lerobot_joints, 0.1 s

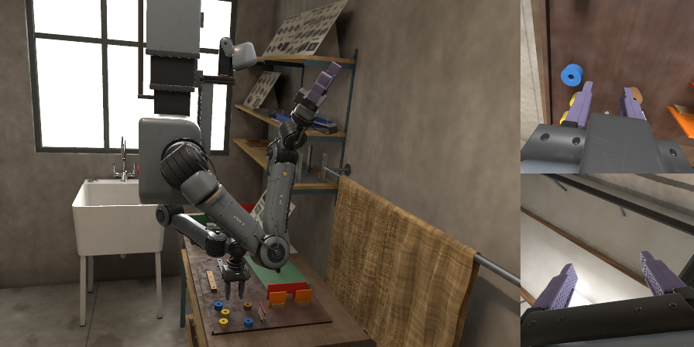R joints 42 7 -21 136 49 -5 -39, 394 -308 923, 26 -46 85, 53 80 27, 94. L joints -11 11 -50 104 44 -87 103, 248 58 62, 0 0 -100, 99 12 0, 43. Torso joints 626. Base. Camera 25 -1283 914, 20 95 -25, 98 -19 8
{"right_j1.pos": 41.7, "right_j2.pos": 7.1, "right_j3.pos": -21.2, "right_j4.pos": 135.6, "right_j5.pos": 49.0, "right_j6.pos": -5.3, "right_j7.pos": -39.4, "right_grip.pos": 100, "left_j1.pos": -11.4, "left_j2.pos": 10.9, "left_j3.pos": -49.9, "left_j4.pos": 103.8, "left_j5.pos": 44.4, "left_j6.pos": -87.4, "left_j7.pos": 103.5, "left_grip.pos": 46, "t1.pos": 626.1, "forward.pos": 0.0, "left.pos": 0.0, "turn_left.pos": 0.0}

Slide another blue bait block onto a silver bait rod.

{"right_j1.pos": 41.5, "right_j2.pos": 7.2, "right_j3.pos": -21.3, "right_j4.pos": 136.0, "right_j5.pos": 49.1, "right_j6.pos": -5.5, "right_j7.pos": -39.7, "right_grip.pos": 100, "left_j1.pos": -11.8, "left_j2.pos": 11.0, "left_j3.pos": -50.1, "left_j4.pos": 104.0, "left_j5.pos": 44.5, "left_j6.pos": -87.3, "left_j7.pos": 103.5, "left_grip.pos": 46, "t1.pos": 626.1, "forward.pos": -6.2, "left.pos": -0.6, "turn_left.pos": 0.0}
